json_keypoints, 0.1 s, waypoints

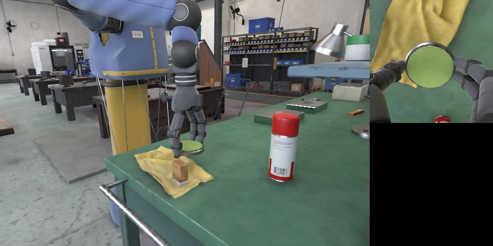R 934 -383 923, 1 1 -100, -29 96 1, 90, tips 0 -59 177, 15 53 178, -15 53 178. Camera 1411 -822 1175, -72 64 -28, 67 74 -3
{"arm": {"points": [933.7, -384.5, 1042.9, 950.5, -435.6, 922.4, 918.1, -330.7, 923.4], "thumb": [0.0, -59.4, 176.6], "index": [15.2, 52.7, 177.8], "middle": [-15.2, 53.1, 177.8]}}

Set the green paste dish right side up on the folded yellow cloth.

{"arm": {"points": [908.7, -430.0, 1028.0, 912.9, -476.5, 907.6, 905.3, -381.4, 908.3], "thumb": [0.0, -41.7, 175.8], "index": [15.2, 38.0, 176.9], "middle": [-15.2, 38.3, 176.9]}}
